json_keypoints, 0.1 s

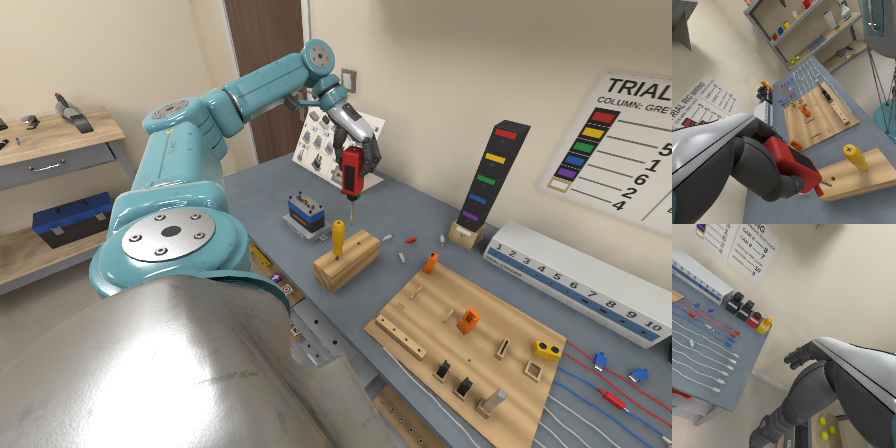R 369 -448 405, 0 0 -100, 100 0 0, 96, tips 15 -12 123, 21 106 124, 4 106 125. L 383 521 297, 0 0 -100, -53 85 0, 36, tips 15 -21 124, 20 -71 125, 3 -72 125. Base. Head 61 40. Camera 87 74 584, 37 67 -65, 87 -49 0
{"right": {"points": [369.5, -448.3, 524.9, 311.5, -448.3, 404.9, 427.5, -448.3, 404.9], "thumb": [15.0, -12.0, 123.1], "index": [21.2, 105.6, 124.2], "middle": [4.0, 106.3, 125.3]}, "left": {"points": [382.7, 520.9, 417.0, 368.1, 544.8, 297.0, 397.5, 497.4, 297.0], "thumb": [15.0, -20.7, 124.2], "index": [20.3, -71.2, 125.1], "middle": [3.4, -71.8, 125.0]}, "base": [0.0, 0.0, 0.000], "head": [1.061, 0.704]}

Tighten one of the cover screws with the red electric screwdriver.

{"right": {"points": [369.2, -448.5, 524.9, 311.2, -448.5, 404.9, 427.2, -448.5, 404.9]}, "left": {"points": [377.0, 533.3, 421.0, 363.6, 549.0, 301.0, 390.6, 517.9, 301.0], "thumb": [18.2, -56.5, 112.0], "index": [20.0, -48.2, 118.0], "middle": [4.0, -59.1, 120.9]}}
